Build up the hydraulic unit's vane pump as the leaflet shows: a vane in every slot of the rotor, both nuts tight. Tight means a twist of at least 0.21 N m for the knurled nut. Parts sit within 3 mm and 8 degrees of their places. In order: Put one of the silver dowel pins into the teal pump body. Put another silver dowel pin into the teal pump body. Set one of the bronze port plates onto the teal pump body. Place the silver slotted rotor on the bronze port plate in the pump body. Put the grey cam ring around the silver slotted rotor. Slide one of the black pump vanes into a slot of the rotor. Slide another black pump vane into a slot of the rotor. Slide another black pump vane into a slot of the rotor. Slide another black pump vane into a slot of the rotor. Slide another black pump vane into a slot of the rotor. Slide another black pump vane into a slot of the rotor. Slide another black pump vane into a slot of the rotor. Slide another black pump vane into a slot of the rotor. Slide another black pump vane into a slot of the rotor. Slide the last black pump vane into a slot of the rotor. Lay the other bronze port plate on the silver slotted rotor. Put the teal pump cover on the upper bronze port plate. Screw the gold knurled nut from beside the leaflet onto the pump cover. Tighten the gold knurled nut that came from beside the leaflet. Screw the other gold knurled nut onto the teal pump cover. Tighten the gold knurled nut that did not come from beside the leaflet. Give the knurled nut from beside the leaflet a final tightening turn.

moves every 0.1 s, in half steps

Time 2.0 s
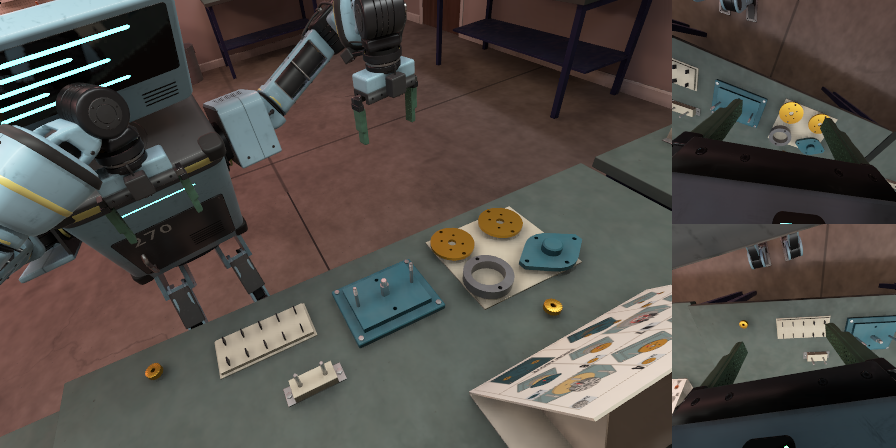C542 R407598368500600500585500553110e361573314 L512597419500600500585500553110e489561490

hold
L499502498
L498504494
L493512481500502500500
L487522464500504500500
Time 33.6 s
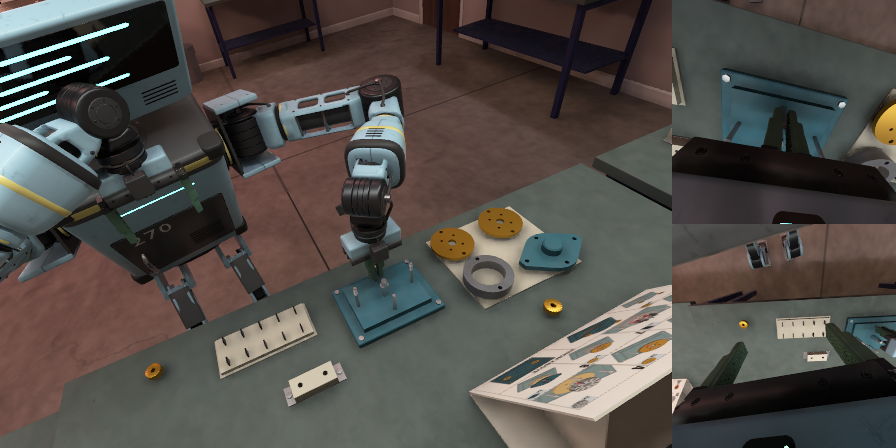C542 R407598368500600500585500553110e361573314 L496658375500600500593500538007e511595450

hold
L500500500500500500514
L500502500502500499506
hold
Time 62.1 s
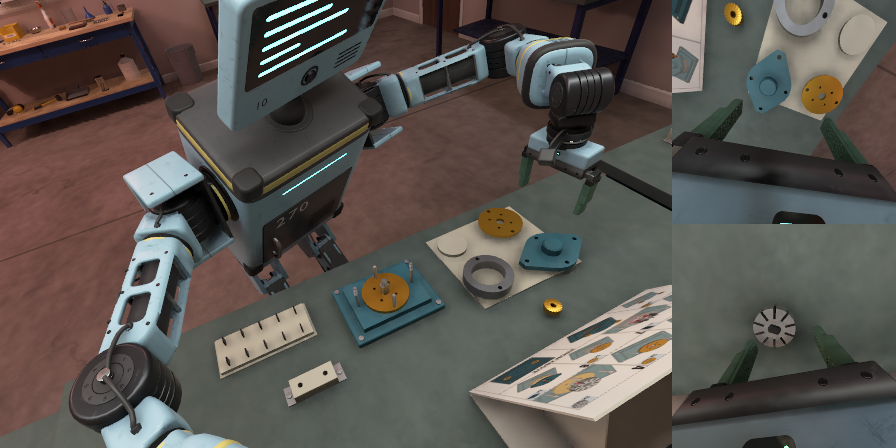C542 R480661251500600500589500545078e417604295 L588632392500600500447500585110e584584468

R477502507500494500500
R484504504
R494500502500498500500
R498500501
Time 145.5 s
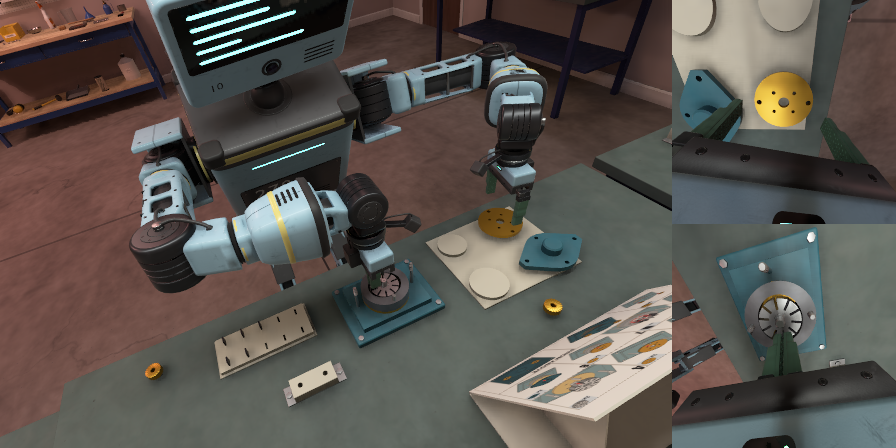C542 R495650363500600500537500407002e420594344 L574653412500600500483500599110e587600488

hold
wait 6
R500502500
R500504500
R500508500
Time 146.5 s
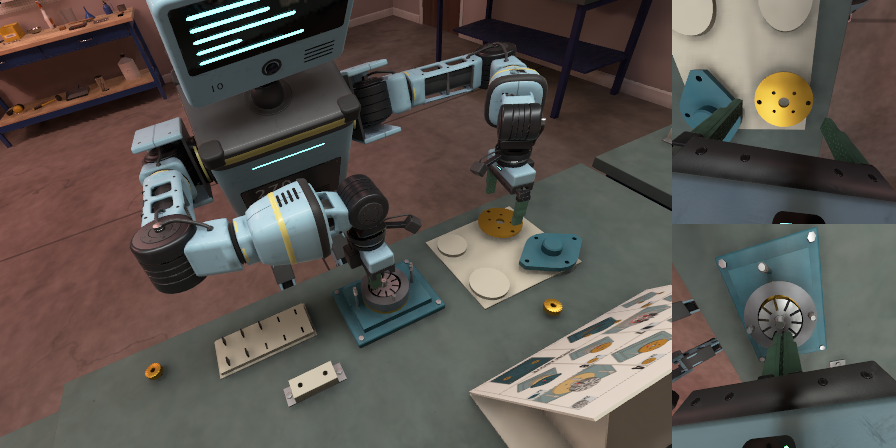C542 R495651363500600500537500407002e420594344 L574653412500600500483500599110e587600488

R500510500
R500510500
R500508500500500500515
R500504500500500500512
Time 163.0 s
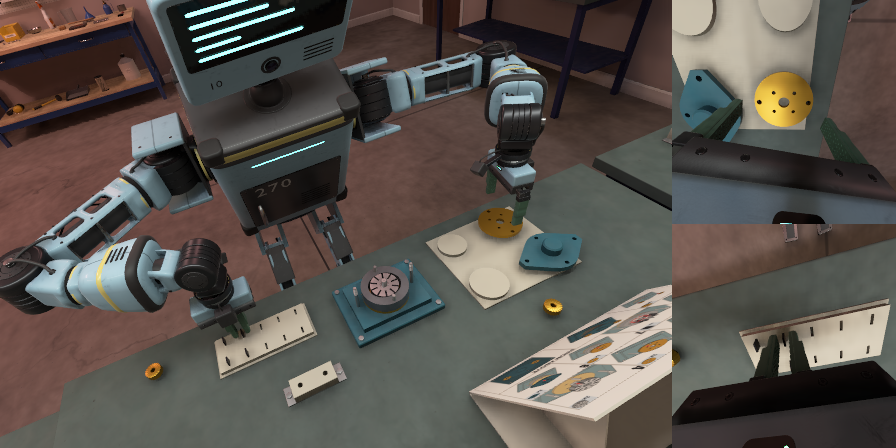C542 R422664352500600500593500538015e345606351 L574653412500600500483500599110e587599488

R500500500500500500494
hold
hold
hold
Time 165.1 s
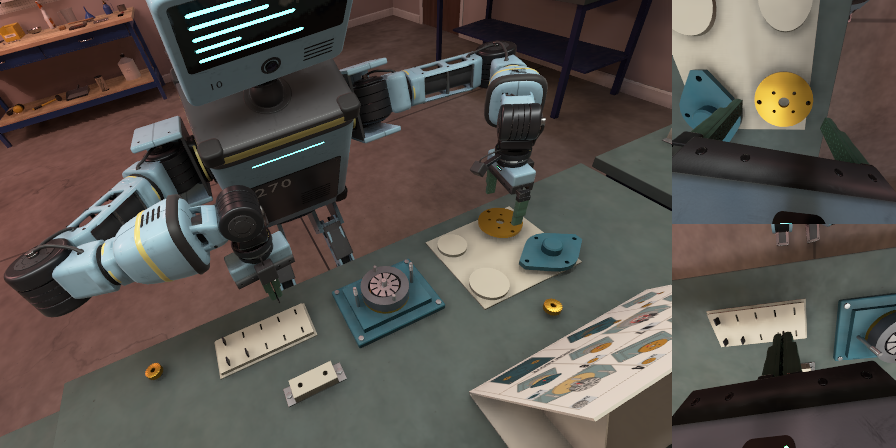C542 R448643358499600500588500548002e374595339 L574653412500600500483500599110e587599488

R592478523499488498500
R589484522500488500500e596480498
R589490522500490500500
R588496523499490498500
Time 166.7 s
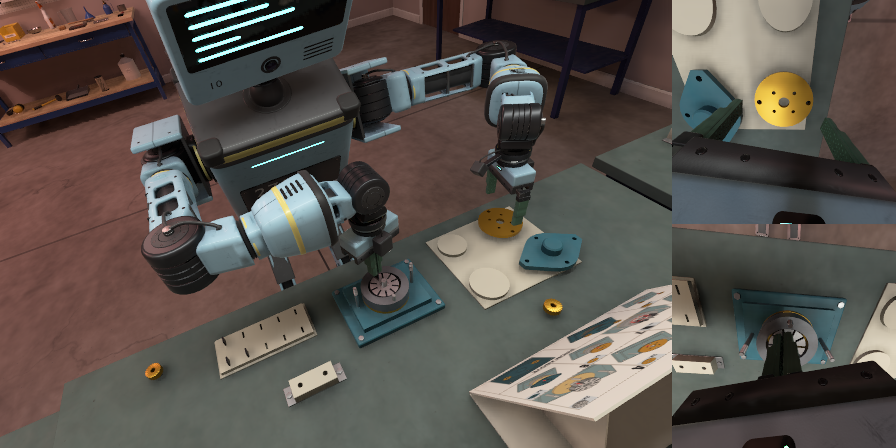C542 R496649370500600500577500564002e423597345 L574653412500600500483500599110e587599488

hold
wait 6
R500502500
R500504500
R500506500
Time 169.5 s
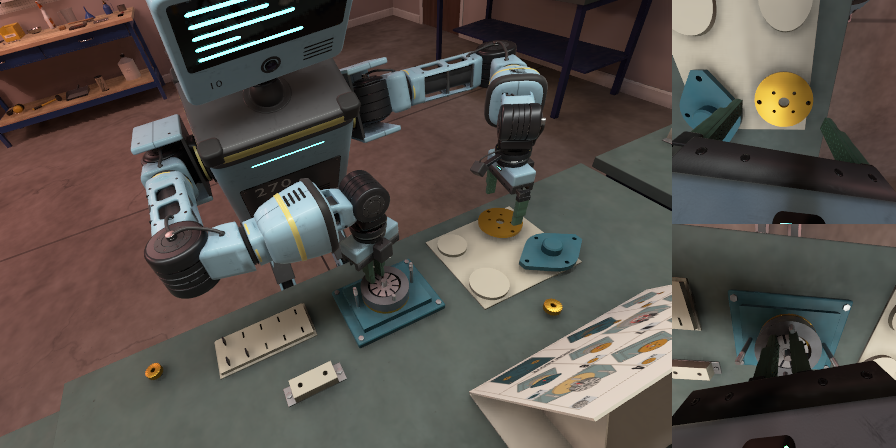C542 R496653370500600500577500564014e423599345 L574653412500600500483500599110e587599488

hold
hold
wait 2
R500500500500500500504
hold
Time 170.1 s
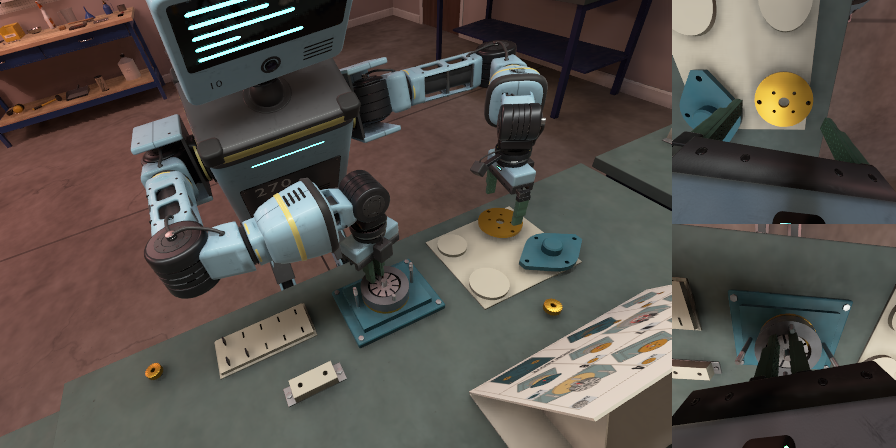C542 R496653370500600500577500564018e423599345 L574653412500600500483500599110e587599488

hold
R500500500500500500497
hold
hold
R500494500
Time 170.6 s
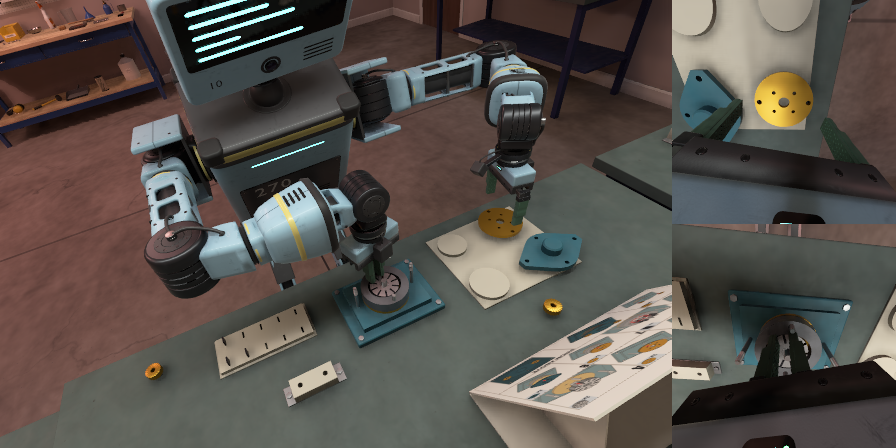C542 R496653370500600500577500564015e423599345 L574653412500600500483500599110e587599488

R500484500
R499468498
R497456497
R484454491500502500500
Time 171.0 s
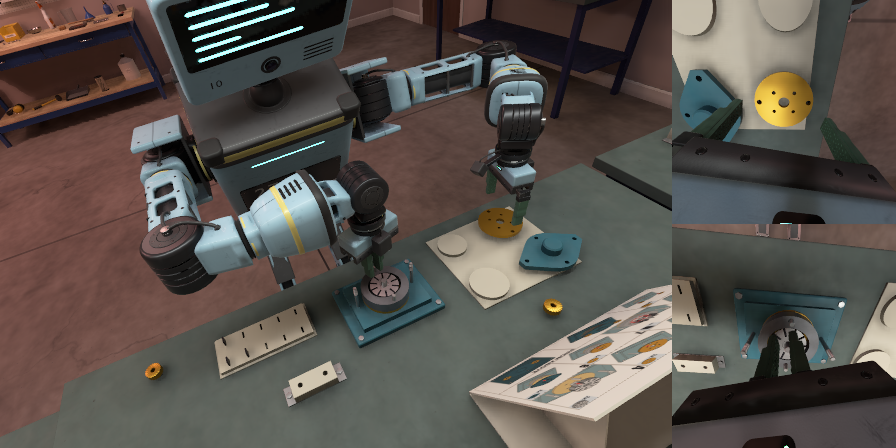C542 R496647370500600500577500564015e423596345 L574653412500600500483500599110e587599488

R467462485500504500500e465476487
R442480475500508500500e441484479
R423492465501512502500e423494476
R412498460501512502500e410502476
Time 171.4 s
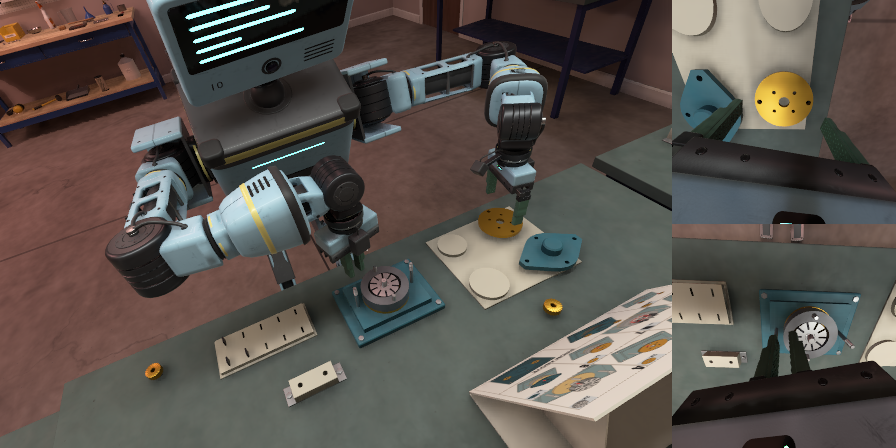C542 R486642366500600500579500561015e411592341 L574653412500600500483500599110e587599488

R411504461501512502500e405506480
R411502463500514500500e403504487
R411504463500514500500e404504493
R411514461500512500500e401510498
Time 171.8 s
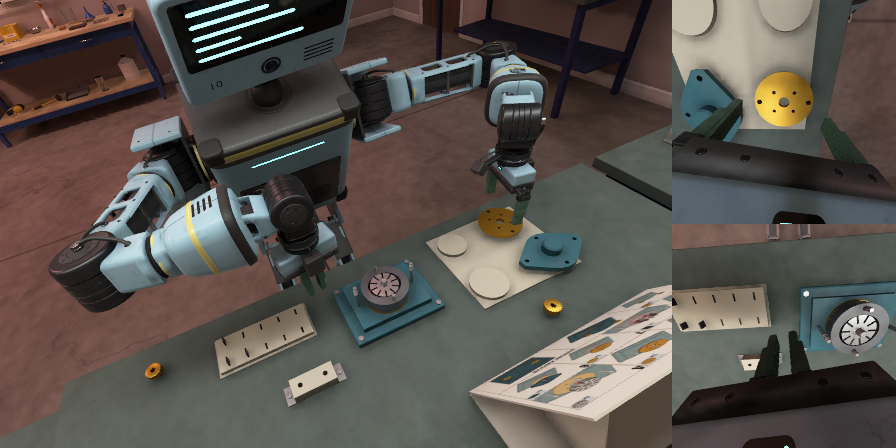C542 R465642356501600500586500552015e390593338 L574653412500600500483500599110e587599488

R411522463501510502500
R413526462501510502500
R416528463501510502500
R413530462500510500500
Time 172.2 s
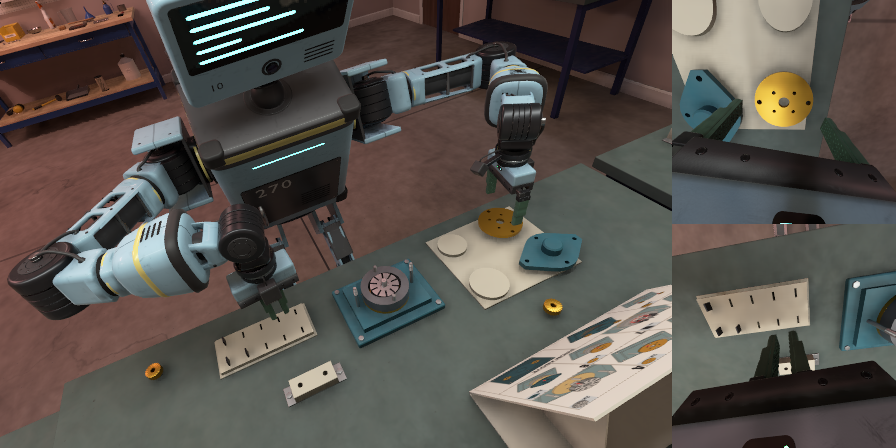C542 R445648348500600500589500545015e369597340 L574653412500600500483500599110e587600488

R416530463500510500500
R423532467500508500500e426512530
R438534472500508500500e440508527
R460536483
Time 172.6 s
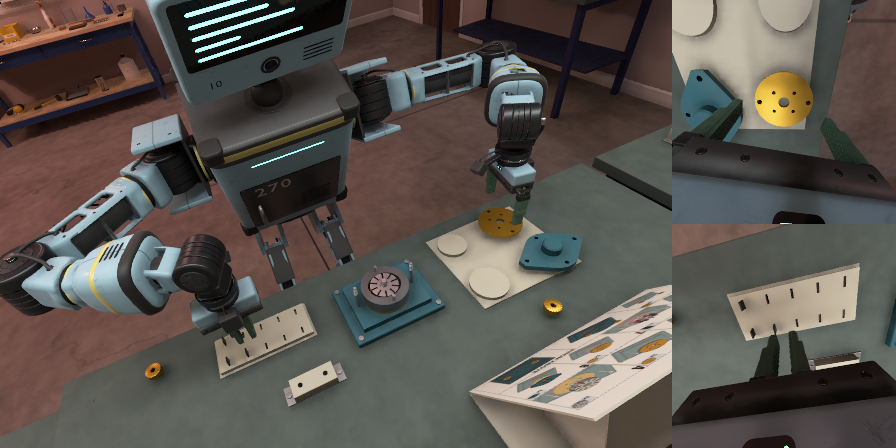C542 R431654342501600500592499539015e352601347 L574653412500600500483500599110e587599488

R481538494
R495534498
R499534498
R500524500
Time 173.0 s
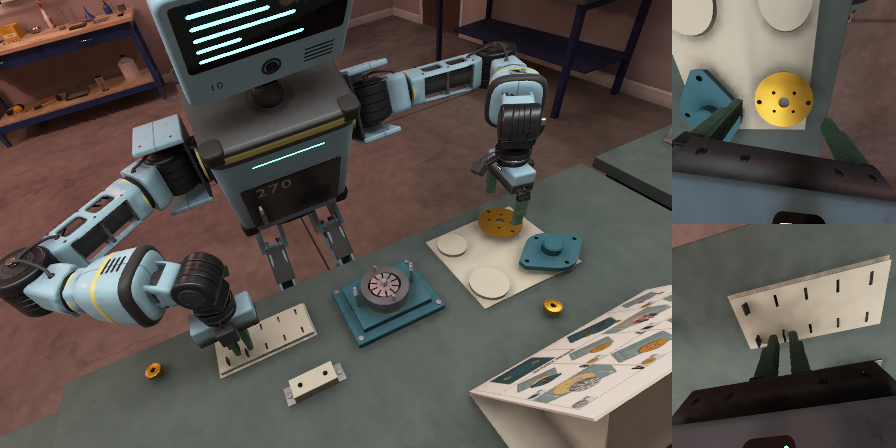C542 R427663340500600500592500538015e350604348 L574653412500600500483500599110e587600488

R500514500
hold
hold
hold
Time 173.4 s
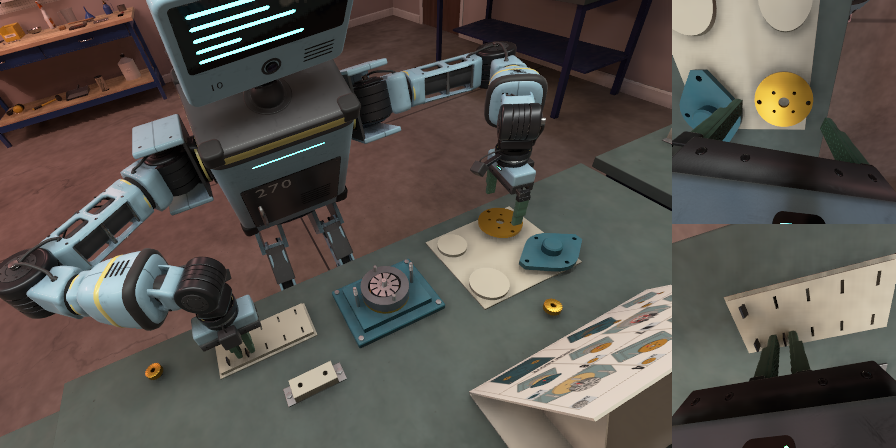C542 R427664340500600500592500538015e350605348 L574653412500600500483500599110e587600488

R503500501500500500494
hold
hold
hold
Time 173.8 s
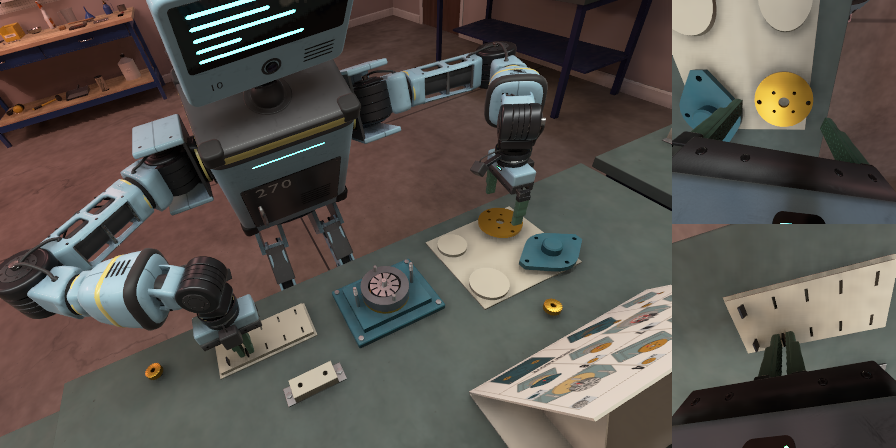C542 R427664340500600500592500538008e350605348 L574653412500600500483500599110e587600488

R500500500500502500492
hold
hold
hold
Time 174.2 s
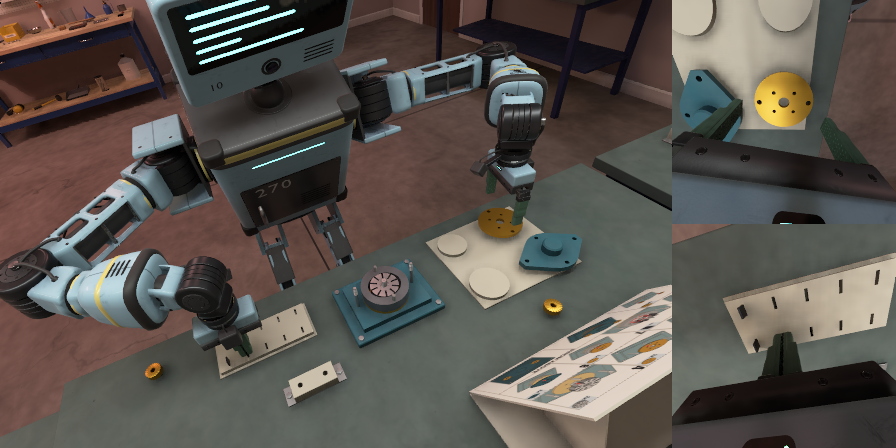C542 R427664340500600500593500537002e350605348 L574653412500600500483500599110e587600488

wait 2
R500496500
R500492500
R501480502
R501468502
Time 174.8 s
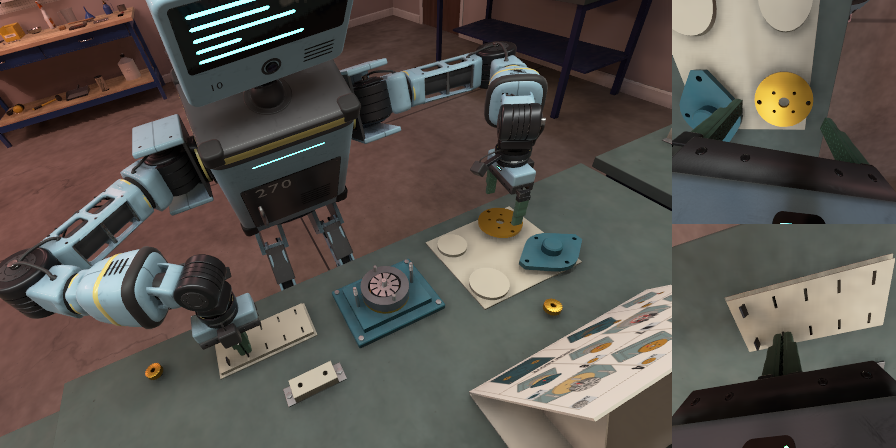C542 R427662340500600500593500537002e350604348 L574653412500600500483500599110e587600488

R505454502
R513444506
R535448515501504502500
R556458524501508502500e557474475
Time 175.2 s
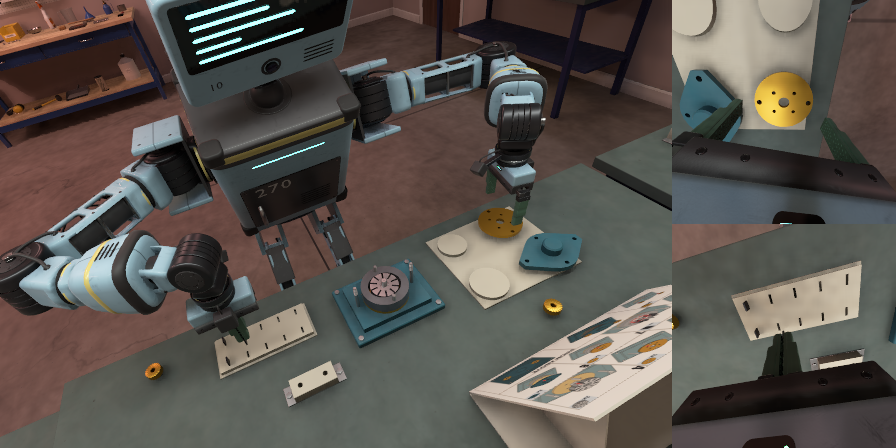C542 R430652342500600500593500536002e353600346 L574653412500600500483500599110e587600488

R574466532500508500500e575474472
R582470538500510500500e584478473
R587474538500512500500e592482476
R588474540500510500500e594482482
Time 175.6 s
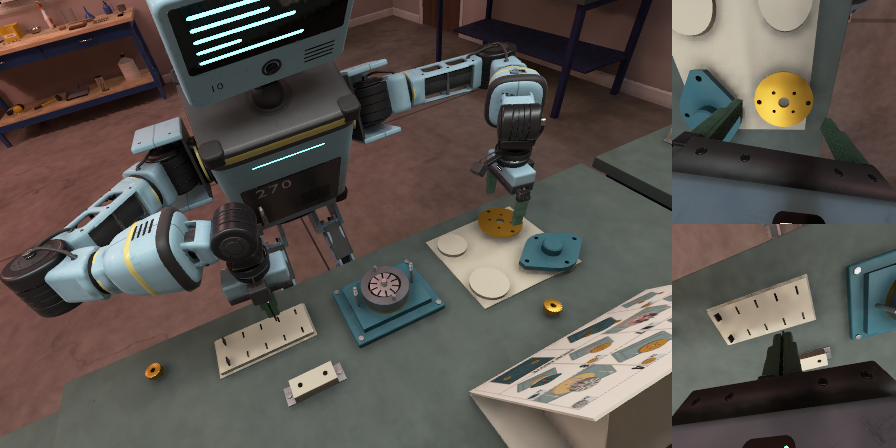C542 R448645350499600500596501529002e372595340 L574653412500600500483500599110e587600488

R587474538499510498500e592480489
R587478538501510497500e592482495
R587482538502510499500
R585488539500510500500
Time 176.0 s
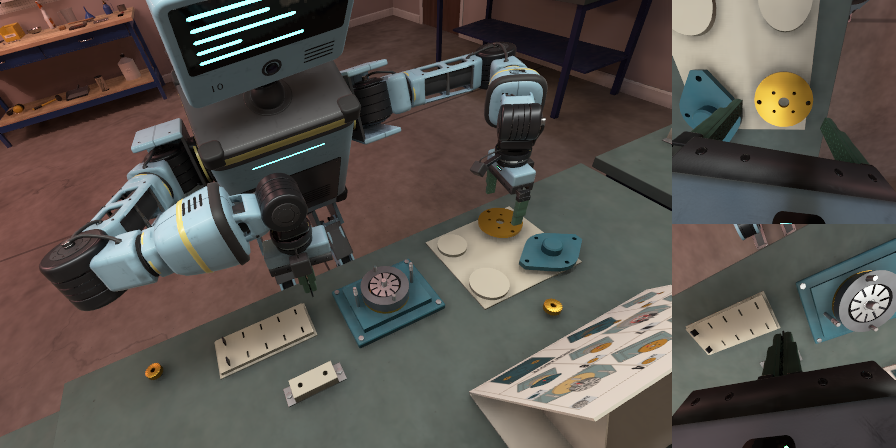C542 R467640358500600501598500522002e392591339 L574653412500600500483500599110e587600488

R584494537499512498500
R584498535499510498500
R584502535500510500500
R582504536500510500500
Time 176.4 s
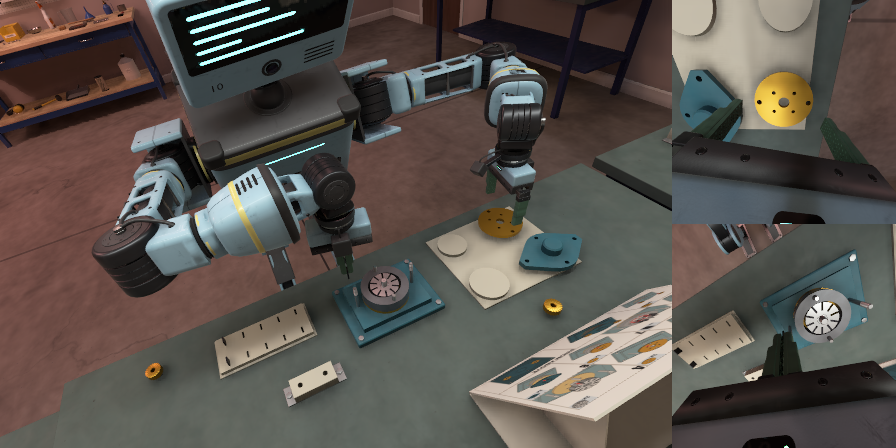C542 R485639366499600500599501514002e412590342 L574653412500600500483500599110e587600488

R574506532499510498500
R563510526499508498500
R542522516
R520530508
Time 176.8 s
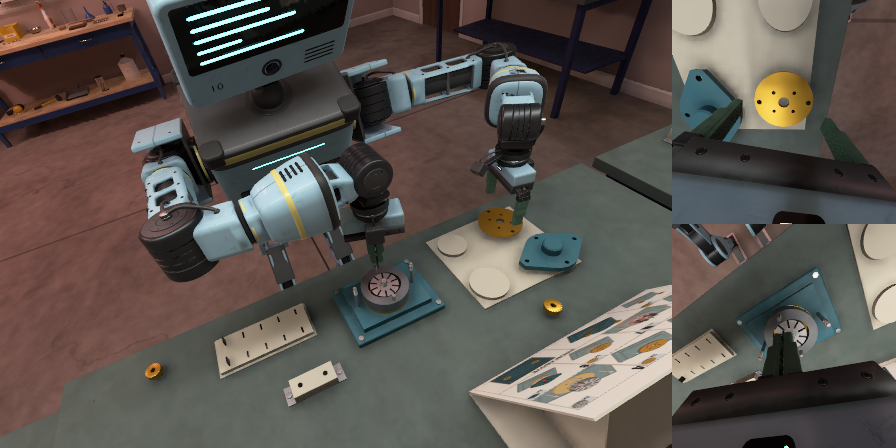C542 R498641371500600500600500508002e425591347 L574653412500600500483500599110e587600488

R507534502e504512500
R502530499e500508500 Le500492500
R500522500
R500512500
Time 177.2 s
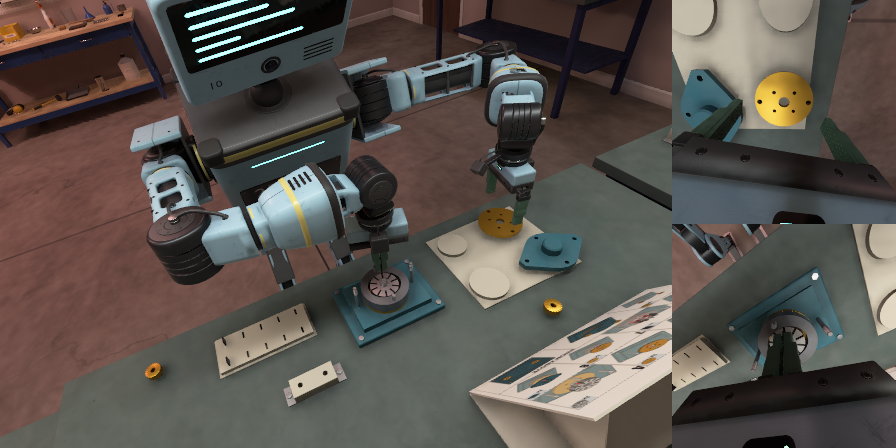C542 R500648372500600500600500508002e426593347 L574653412500600500483500599110e587599488

R498508501500502500500
hold
hold
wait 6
R500502500
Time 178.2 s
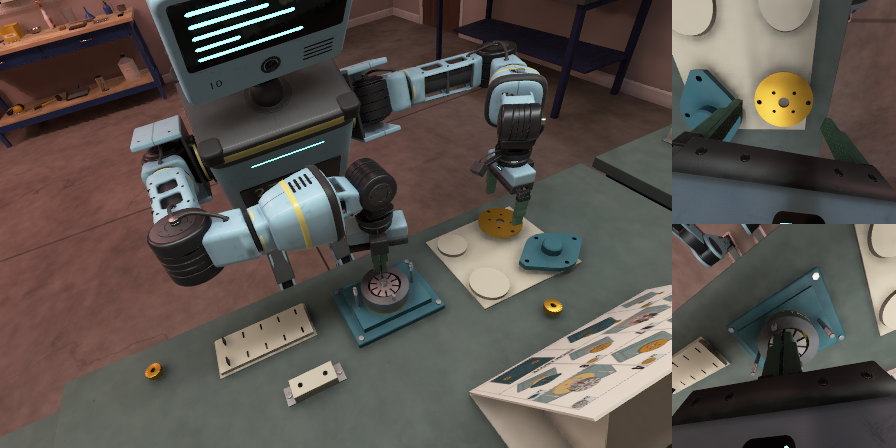C542 R499649372500600500600500507002e426594347 L574653412500600500483500599110e587599488

R499504498
R499506498
R500506500
R500506500
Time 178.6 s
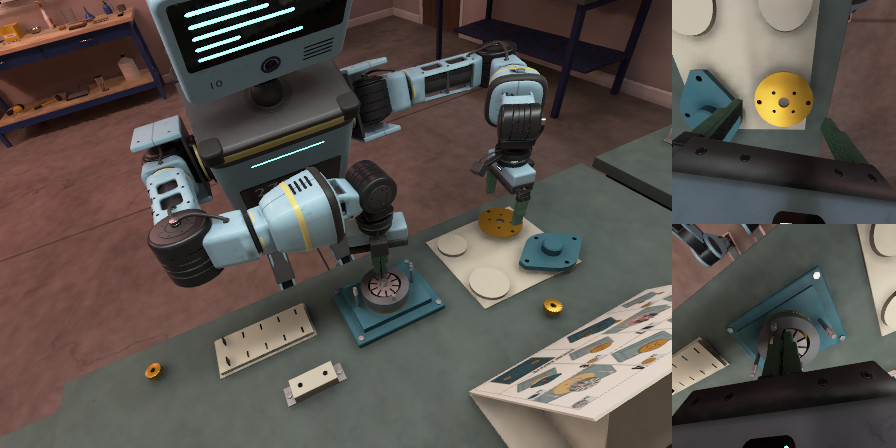C542 R499650371500600500600500507002e426594347 L574653412500600500483500599110e587599488

R500506500
R502504499
R503506501
hold
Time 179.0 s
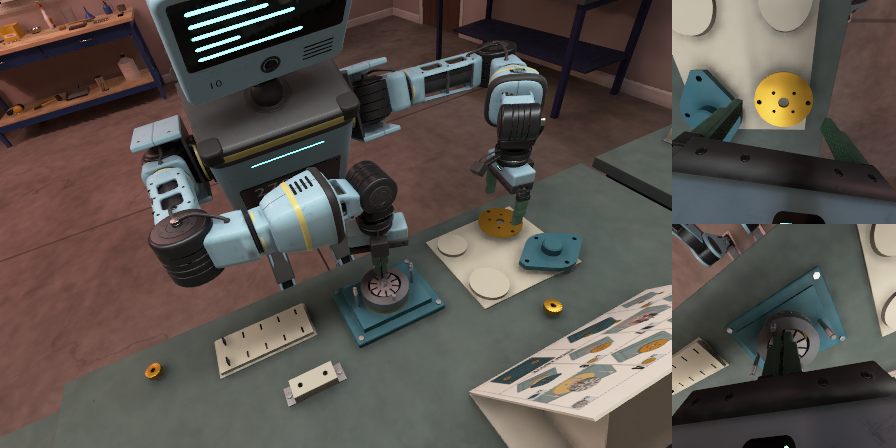C542 R499650372500600500600500507002e426595347 L574653412500600500483500599110e587599488

R503506501
R503508501
R500508500
hold
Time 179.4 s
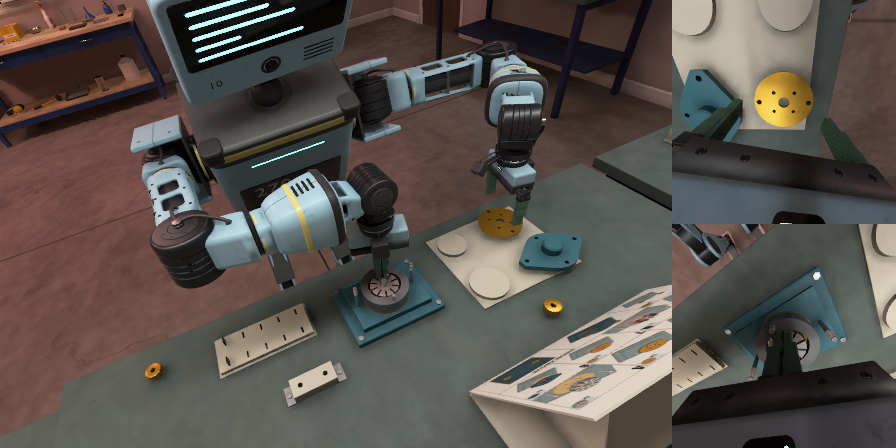C542 R500651372500600500600500507002e426595347 L574653412500600500483500599110e587599488

R500500500
hold
hold
R500502500
R500506500
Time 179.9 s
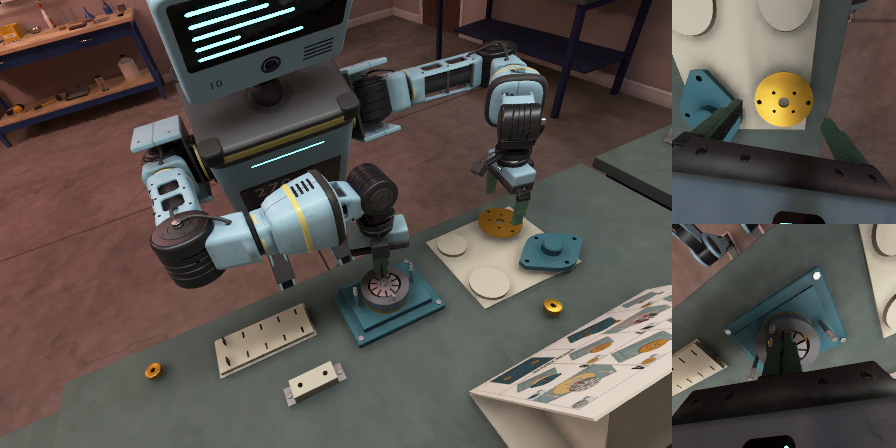C542 R500651372500600500600500507002e426595347 L574653412500600500483500599110e587599488

R500510500
R500510500500500500514
R500506500500500500511
hold
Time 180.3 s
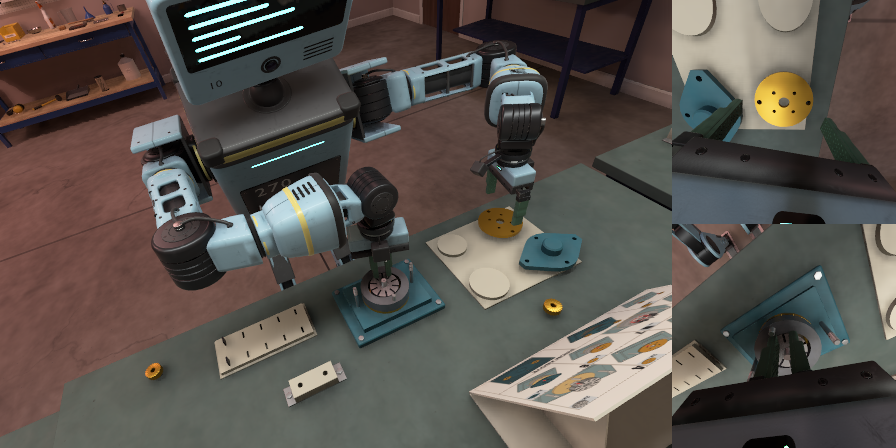C542 R500653372500600500600500507013e426596347 L574653412500600500483500599110e587599488

hold
hold
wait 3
R500494500500500500505
R500484500
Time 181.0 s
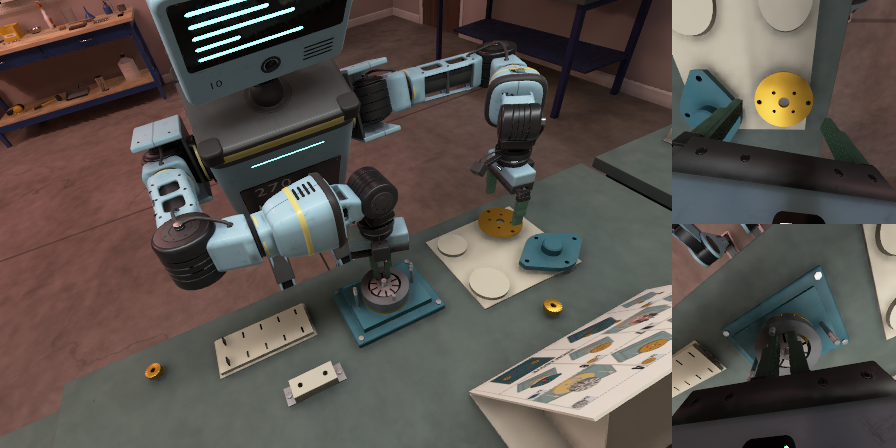C542 R500653372500600500600500507013e426596347 L574653412500600500483500599110e587599488

R497468499500500500497
R495454498
R482456492500498500500
R464466484500494500500
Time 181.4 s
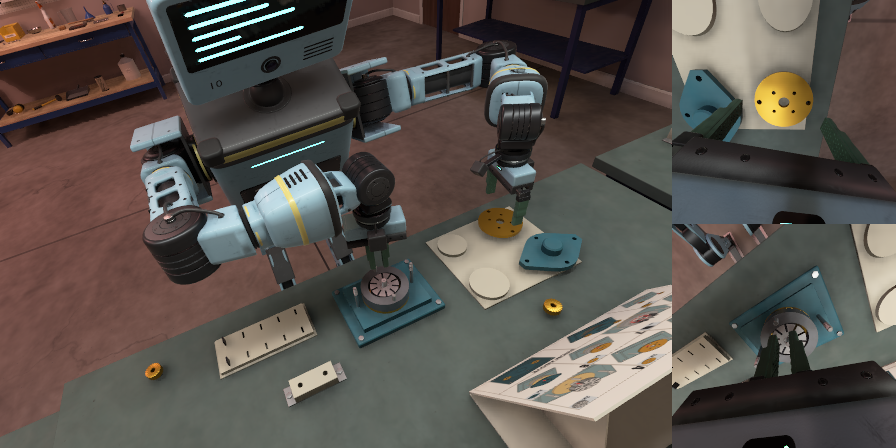C542 R498644371500600500600500508015e424592346 L574653412500600500483500599110e587599488

R438480472500492500500
R416492465500490500500
R409500462501490502500
R408502460501490502500
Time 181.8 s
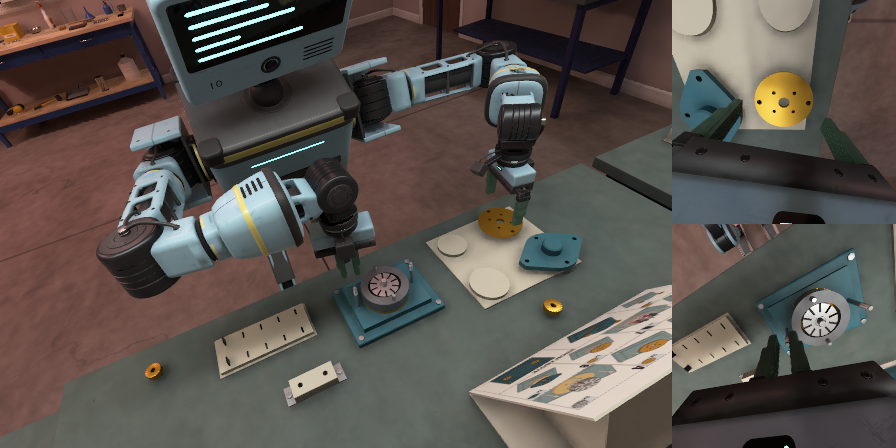C542 R482642364500600500599500515015e408591341 L574653412500600500483500599110e587599488

R408504460500488500500
R408504460500488500500e400502490
R409506462501490502500
R409510463501490502500
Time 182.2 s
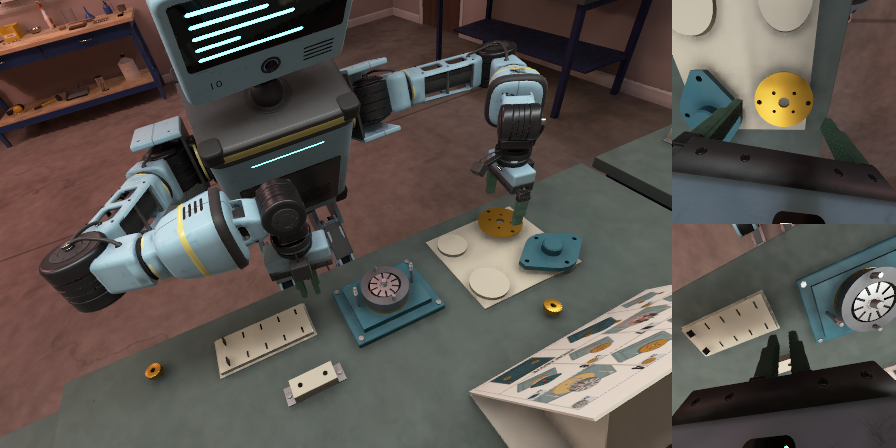C542 R462643355501600500597499523015e386593338 L574653412500600500483500599110e587599488

R409518463501490502500
R409524462501490502500
R411524461500492500500
R413524462500492500500e407512526
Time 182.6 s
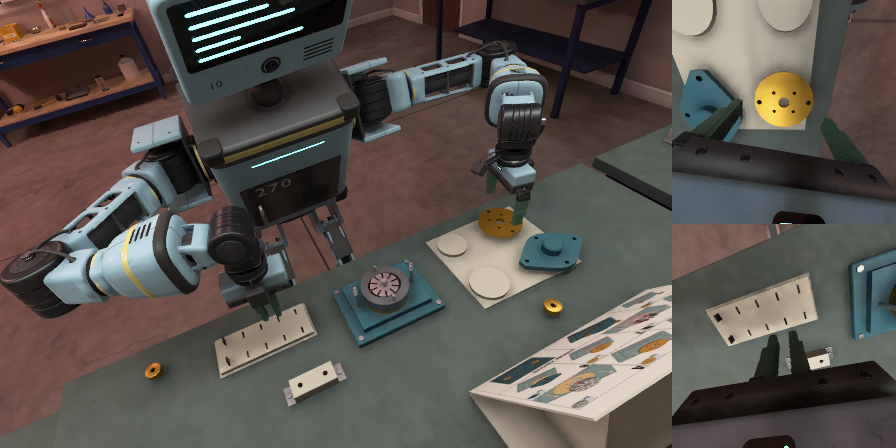C542 R442647347501600500595499530015e365597342 L574653412500600500483500599110e587599488

R413524462498492501500e414508532 Le501500497
R414524464499492503500
R419526466501492502500
R432534472501494502500
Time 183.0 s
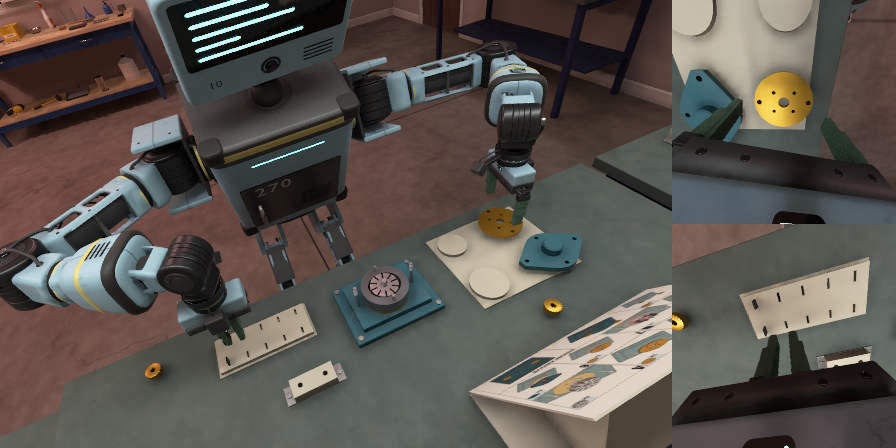C542 R424653339500600500593500536015e347600349 L574653412500600500483500599110e587599488

R457532482500496500500
R480536492
R492538496
R499534498
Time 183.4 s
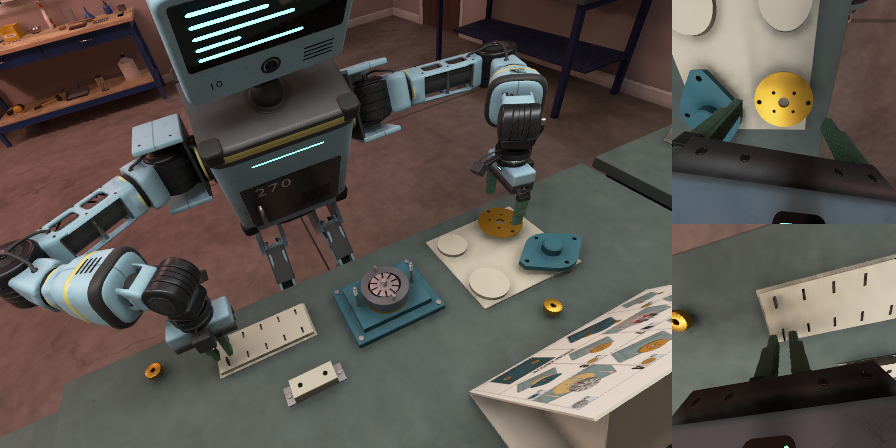C542 R417660337500600501593500538015e342603352 L574653412500600500483500599110e587599488

R500524500
R500514500
R500506500
hold
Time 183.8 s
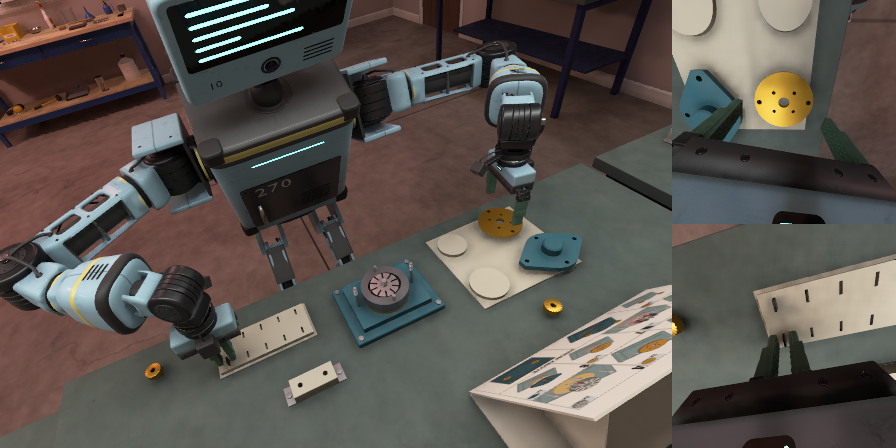C542 R417664337500600501593500537015e342605352 L574653412500600500483500599110e587599488

hold
R502500499500500500494
hold
hold
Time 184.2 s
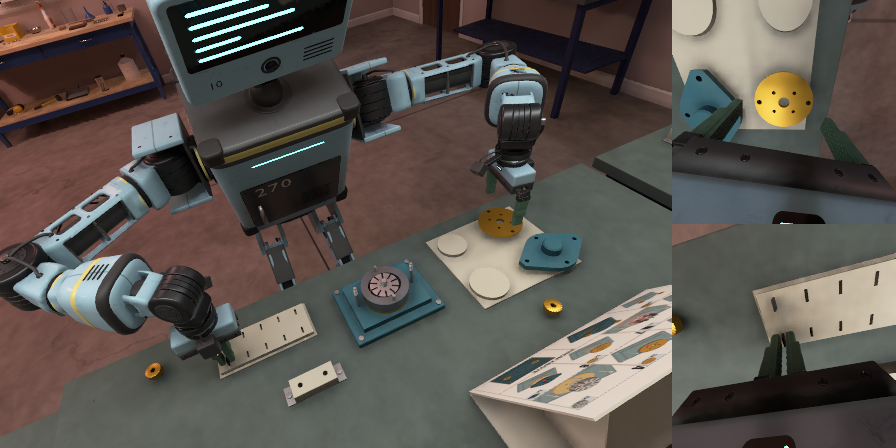C542 R418664337500600500593500537008e342605352 L574653412500600500483500599110e587599488

R500500500500500500492
hold
hold
hold
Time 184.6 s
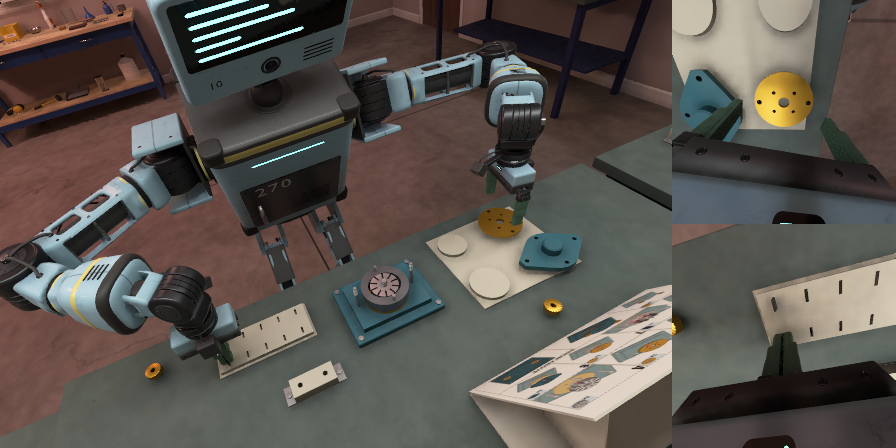C542 R418664337500600500593500537002e342605352 L574653412500600500483500599110e587599488

R501496502
R501492502
R500482500
R501472502
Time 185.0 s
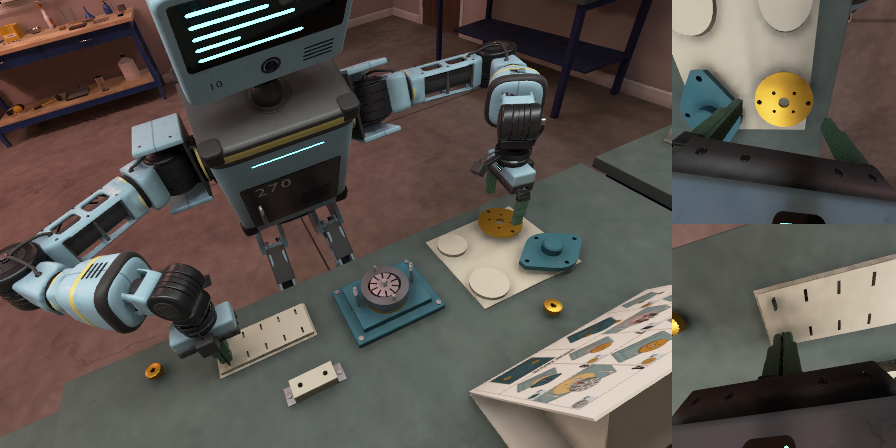C542 R417662337500600500593500537002e342604352 L574653412500600500483500599110e587599488

R503458503
R510448505500502500500e511474494
R529448510500510500500
R550458520500516500500
